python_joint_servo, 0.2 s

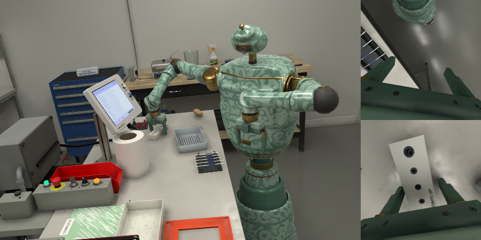R joints 62 106 -84 116 108 -81 14, 246 -535 13, -11 -4 -99, -36 93 0, 76. L joints 110 40 -100 136 -114 99 -116, 321 134 131, 0 0 -100, 0 100 0, 110. Torso joints 343. Base. Camera 1387 790 769, -66 -66 -37, -67 73 -11
right.servo_j([1.089, 1.853, -1.464, 2.030, 1.891, -1.410, 0.241])
right.gripper.move(0.076)
left.servo_j([1.915, 0.705, -1.740, 2.367, -1.988, 1.720, -2.026])
left.gripper.move(0.110)
torso.move(0.343)
base.move(0.000, 0.000, 0.000)

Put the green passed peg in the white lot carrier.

right.servo_j([0.968, 1.848, -1.377, 2.021, 1.892, -1.370, 0.231])
left.servo_j([1.910, 0.706, -1.746, 2.362, -1.987, 1.715, -2.031])
torso.move(0.354)
